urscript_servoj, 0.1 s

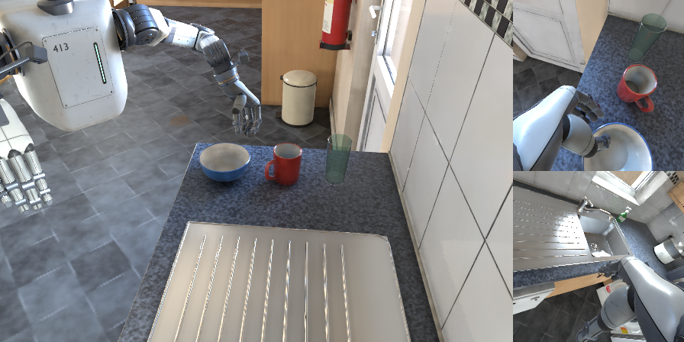R joints 76 56 -45 114 66 -99 44, 461 -219 290, 0 0 -100, 100 0 0, 96, tips 15 -12 123, 21 106 124, 4 106 125, -13 107 122, -28 104 102. L joints -44 56 39 141 47 -84 122, 323 328 109, 43 -45 -79, -14 -89 43, 30, tips 15 -24 124, 20 -69 125, 4 -70 125, -13 -69 121, -28 -72 109. Torso joints 678. Camera 1098 -262 706, -62 50 -60, 63 77 0
servoj([1.3195, 0.9832, -0.7790, 1.9859, 1.1523, -1.7341, 0.7765]) # right
rq_move(0) # right
set_thumb([0.015, -0.012, 0.123]) # right
set_index([0.021, 0.106, 0.124]) # right
set_middle([0.004, 0.106, 0.125]) # right
set_ring([-0.013, 0.107, 0.122]) # right
set_little([-0.028, 0.104, 0.102]) # right
servoj([-0.7696, 0.9859, 0.6790, 2.4639, 0.8176, -1.4604, 2.1300]) # left
rq_move(175) # left
set_thumb([0.015, -0.024, 0.124]) # left
set_index([0.020, -0.069, 0.125]) # left
set_middle([0.004, -0.070, 0.125]) # left
set_ring([-0.013, -0.069, 0.121]) # left
set_little([-0.028, -0.072, 0.109]) # left
set_torso([0.678])

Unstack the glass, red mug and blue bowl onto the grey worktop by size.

servoj([-0.7691, 0.9898, 0.6824, 2.4652, 0.8191, -1.4645, 2.1270]) # left
rq_move(159) # left
set_thumb([0.015, -0.018, 0.124]) # left
set_index([0.021, -0.075, 0.125]) # left
set_middle([0.004, -0.076, 0.125]) # left
set_ring([-0.013, -0.075, 0.121]) # left
set_little([-0.028, -0.078, 0.109]) # left
